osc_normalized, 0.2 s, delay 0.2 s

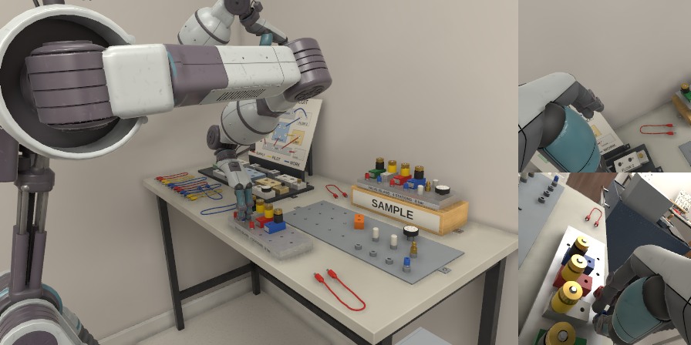R 498 50 913, -6 -5 -100, -36 -93 7, 1, tips 21 47 153, 34 69 155, 9 68 154. L 752 159 1325, 0 0 -100, -100 0 0, 119, tips 22 14 152, 30 -130 154, 6 -130 154. Camera -125 -869 1372, 58 76 -29, 78 -62 -7

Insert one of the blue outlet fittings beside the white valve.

[-0.001, 0.006, -0.027, 0.000, 0.000, 0.000, 1.00, 0.000, 0.007, -0.001, 0.000, 0.000, 0.000, 0.000, 0.000, 0.000, 0.000, 0.000, 0.000, 0.000, 0.000, 0.000, -1.00, 0.000, 0.000, 0.000, 0.000, 0.000, 0.000, 0.000, 0.000, 0.000]
